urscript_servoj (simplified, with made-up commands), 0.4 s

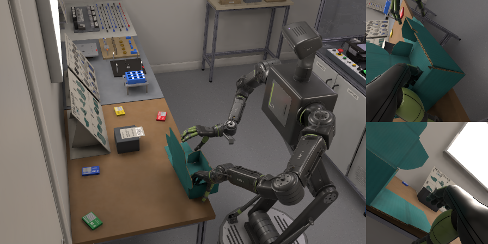R joints -7 49 -49 116 -69 -55 107, 407 -224 27, 72 -1 -69, 69 -2 72, 85, tips 15 -3 124, 21 97 126, 4 97 125, -13 97 122, -27 96 106. L joints 73 43 -106 104 56 -28 -16, 458 87 21, 38 7 -92, -7 100 4, 81, tips 15 1 125, 21 -95 126, 4 -94 125, -12 -94 122, -27 -95 107. Torso joints 473. Base. Camera 898 1187 1278, -24 -76 -60, -96 27 4
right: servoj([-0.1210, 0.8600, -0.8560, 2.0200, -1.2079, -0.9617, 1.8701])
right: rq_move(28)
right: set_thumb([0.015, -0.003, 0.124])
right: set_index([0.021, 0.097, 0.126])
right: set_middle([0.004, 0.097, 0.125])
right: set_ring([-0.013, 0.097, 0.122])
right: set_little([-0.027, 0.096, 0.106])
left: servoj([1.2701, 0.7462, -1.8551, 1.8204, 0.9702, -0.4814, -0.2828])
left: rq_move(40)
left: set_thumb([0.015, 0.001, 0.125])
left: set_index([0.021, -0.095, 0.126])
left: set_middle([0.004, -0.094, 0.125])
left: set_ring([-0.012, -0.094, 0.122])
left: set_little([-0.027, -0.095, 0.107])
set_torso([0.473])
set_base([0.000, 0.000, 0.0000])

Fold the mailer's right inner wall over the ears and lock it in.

right: servoj([-0.0601, 0.7849, -0.8432, 1.9620, -1.2761, -0.9395, 1.8755])
right: set_thumb([0.015, -0.003, 0.125])
right: set_ring([-0.013, 0.098, 0.122])
right: set_little([-0.027, 0.097, 0.106])
left: servoj([1.2623, 0.7306, -1.8703, 1.8032, 0.9524, -0.5224, -0.2779])
left: rq_move(88)
left: set_index([0.024, -0.077, 0.126])
left: set_middle([0.004, -0.095, 0.125])
left: set_ring([-0.012, -0.095, 0.122])
set_base([0.000, 0.000, 0.0001])
